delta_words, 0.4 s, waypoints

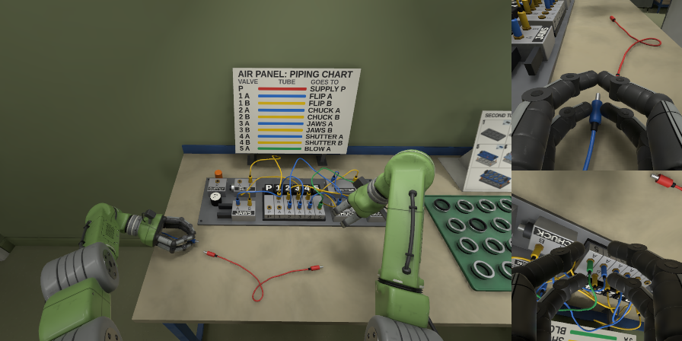R 257 585 399, -15 95 26, -86 0 -50, 21, tips 18 -19 146, 18 18 146, -18 19 146, -18 -18 146. L -203 698 390, 95 30 -7, -7 0 -100, 0, tips 18 7 146, 18 -6 146, -18 -12 147, -18 12 146. Base. Head 0 46. Camera 745, 0 72 70, 100 0 0

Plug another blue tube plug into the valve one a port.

R away 1 cw 1t500500500i500499500m500500500r500500500 L left 4 up 15 near 4 ccw 1 tipright 3t500498499i500504498m500506498r500495498 B500499500 E500503
